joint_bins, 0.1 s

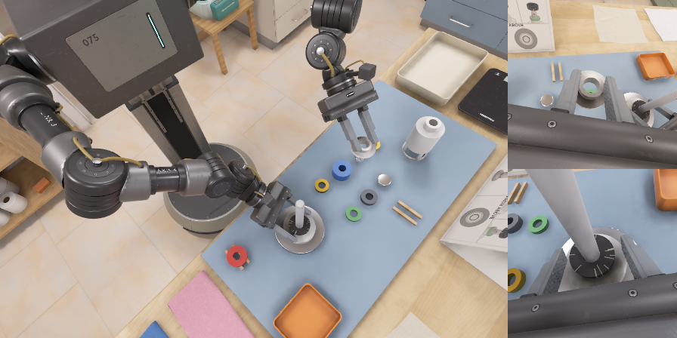R joints 89 -6 -125 80 -22 -45 -40, 657 106 67, 76 36 -55, 42 -91 0, 71. L joints 93 56 -88 118 -52 -38 -53, 642 296 260, 83 -14 -55, -17 -98 0, 30. Torso joints 799. Base. Camera 831 -43 840, -44 17 -88, 57 81 -12

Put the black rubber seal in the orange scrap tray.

128 128 128 128 128 128 128 166 128 128 128 128 128 128 128 62 128 128 128 128
